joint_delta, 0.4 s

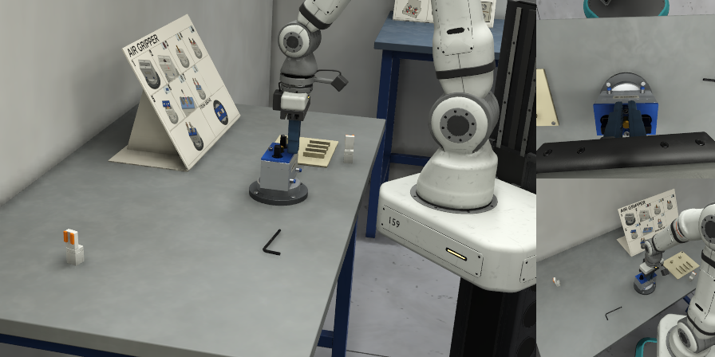R joints 59 8 138 0 34 -13, 231 -287 110, 0 -1 -100, 72 70 0, 8. Torso joints 506. Base. Camera 1235 954 681, -56 -74 -37, -80 59 4

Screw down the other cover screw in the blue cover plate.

R494501499497502880492 B500500500
